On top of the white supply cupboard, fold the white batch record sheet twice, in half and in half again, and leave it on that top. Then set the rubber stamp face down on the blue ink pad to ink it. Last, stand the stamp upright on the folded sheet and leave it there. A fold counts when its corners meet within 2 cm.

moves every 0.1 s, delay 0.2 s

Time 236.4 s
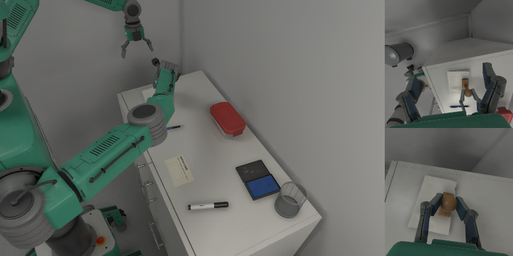C547 R466701506477580556594503535027e468646388 L437681536500600500591500542116e369589499

R500504497
hold
hold
hold
hold
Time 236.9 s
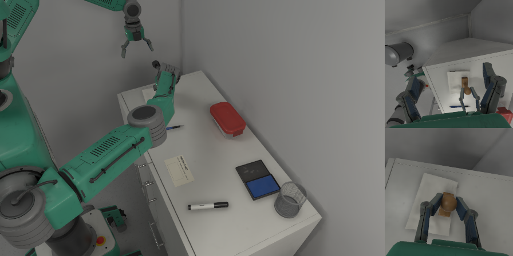C547 R466703506477580556594503535027e467648388 L437681536500600500591500542116e369589499

R499498498500500500515
R499498498500500500508
hold
hold
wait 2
R499498497500500500514
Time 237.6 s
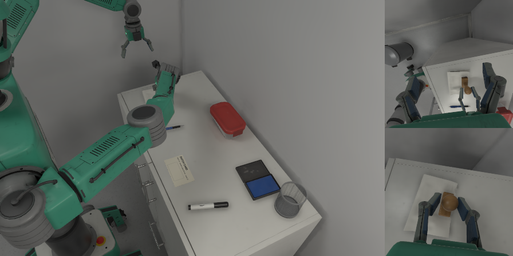C547 R466703506477580555594503535035e467648388 L437681536500600500591500542116e369589499

hold
hold
hold
hold
hold
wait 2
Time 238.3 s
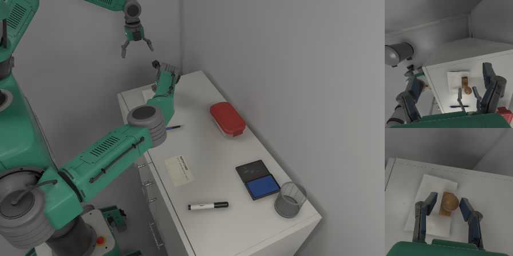C547 R466703506477580555594503535049e467648388 L437681536500600500591500542116e369589499

R500493494500500500510
R502487491500500500520
R504483489
R503484487501500500530
R503484485
R504483484500500500510
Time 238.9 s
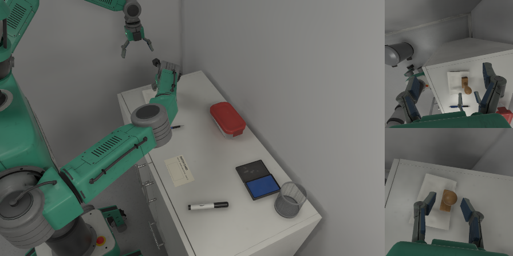C547 R467699503477580556594503535069e471644385 L437681536500600500591500542116e369589499

R506483482500502500500
R506484478500503500511
R507483474500504500500e517484479
R507483471499504500512
R506485470500504500500
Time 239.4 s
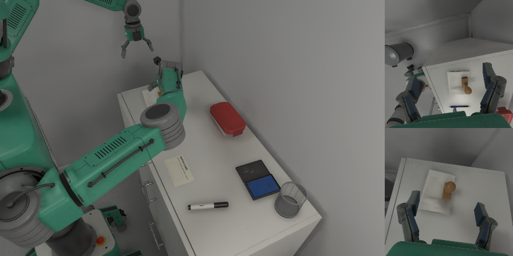C547 R471691493479580557595502531103e480635376 L437681536500600500591500542116e369589499

R505487470500504500500
R506489471499504500500
R507491472499504500500e510490479
R506493473500504501500
R506494473500503501500
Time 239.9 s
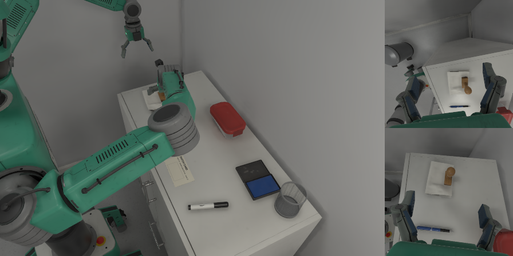C547 R475684478485580558597502523116e489622362 L437681536500600500591500542116e369588499

R507493474500503500500
R507495476500503500500
R504496485500502500500
R501498494
hold
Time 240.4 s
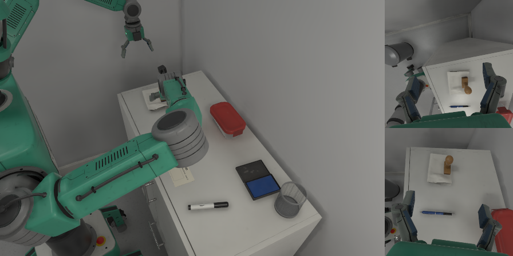C547 R479682464488579560599503516116e493615349 L436681536500600500591500542116e369589499

hold
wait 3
R500499499
hold
hold
hold
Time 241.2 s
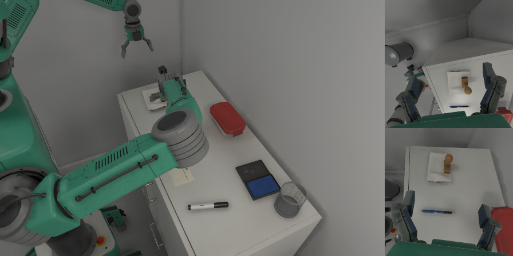C547 R479682464488580559599503516116e493614348 L437681536500600500591500542116e369589499

hold
hold
hold
hold
hold
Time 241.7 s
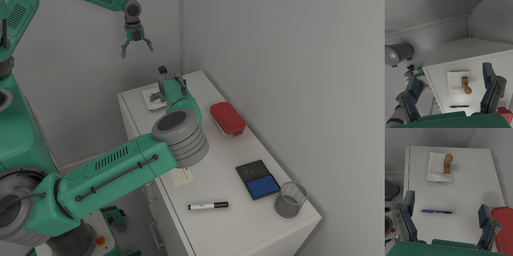C547 R479682464488580559599503516116e493614348 L437681536500600500591500542116e369589499

hold
hold
hold
hold
hold
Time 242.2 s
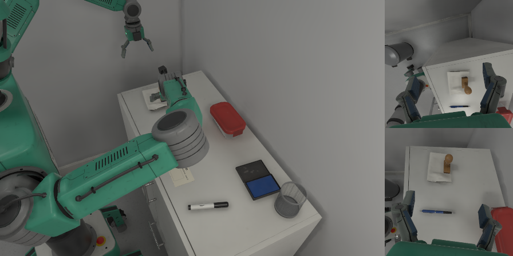C547 R479682464488580559599503516116e493614348 L437681536500600500591500542116e369589499

done
